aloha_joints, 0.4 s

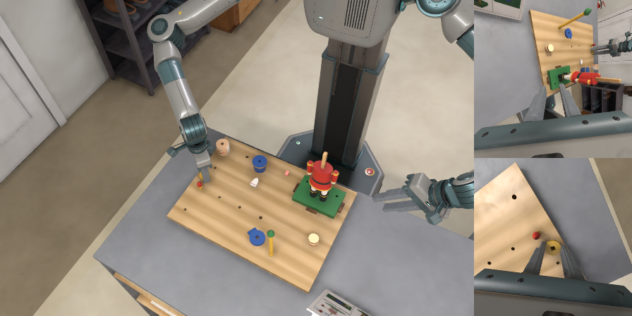R joints 66 40 -92 89 -109 73 -88, 615 -253 874, 0 0 -100, -64 -77 0, 37. L joints 37 63 -39 101 105 -77 24, 538 324 1042, 0 -64 -77, 0 -77 64, 33. Torso joints 867. Base. Camera 1194 330 2101, -46 -34 -82, -51 86 -7
[0.646, 1.100, -0.686, 1.756, 1.835, -1.341, 0.414, 0.26, 1.159, 0.691, -1.600, 1.554, -1.898, 1.278, -1.534, 0.29, 0.867, 0.000, 0.000, 0.000]

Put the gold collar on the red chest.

[0.645, 1.101, -0.686, 1.756, 1.836, -1.341, 0.414, 0.26, 1.218, 0.689, -1.594, 1.640, -1.876, 1.339, -1.470, 0.21, 0.867, 0.000, 0.000, 0.000]
